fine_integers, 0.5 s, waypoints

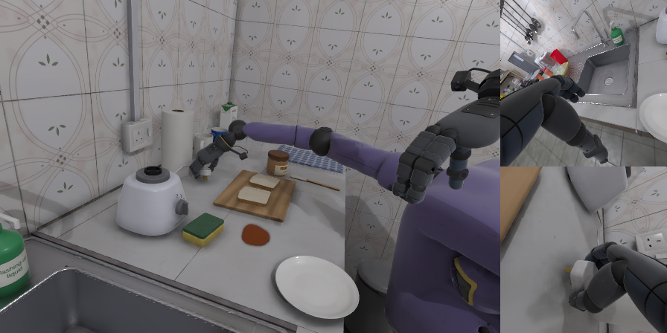R 503 -779 27, 11 -41 -90, 97 26 0, 36, tips 16 15 105, 26 67 106, 7 67 106. L 449 -61 314, 0 0 -100, -100 0 0, 83, tips 17 11 104, 26 -92 107, 7 -92 107. Camera 817 115 436, -46 -81 -36, -89 45 12
50258,-77926,2653,16808,21985,-3798,3619,1646,1516,10532,2632,6696,10622,718,6695,10622,44889,-6087,31367,-22211,22212,50,8260,1676,1079,10424,2632,-9178,10656,718,-9178,10656

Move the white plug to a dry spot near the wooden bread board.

50329,-77911,2042,16839,21970,-3787,2072,1946,2416,10432,2632,6100,10522,718,6409,10627,44885,-6087,31367,-22213,22211,27,8260,1675,1079,10424,2632,-9178,10656,718,-9178,10656
